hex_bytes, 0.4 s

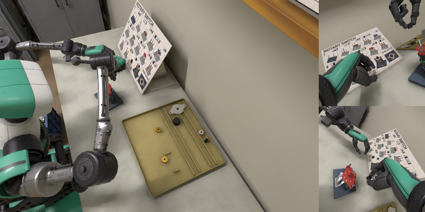R -180 635 603, 1 100 5, 7 -5 100, 2, tips 16 35 124, 16 58 126, 6 45 64, -11 43 57, -22 41 51. L -235 728 778, 64 75 -16, -77 63 -14, 20, tips 15 -30 124, 21 -64 125, 4 -65 125, -12 -65 122, -27 -67 109. Base. Camera 806, 2 82 58, 100 -2 0

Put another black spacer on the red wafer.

B1190A80C7EE8068E8FFB7F67CD80E7FA83180D8017F18128057EE80C80880080C800800800800800800CAA800800800800800800800800800800800800800800800800800800
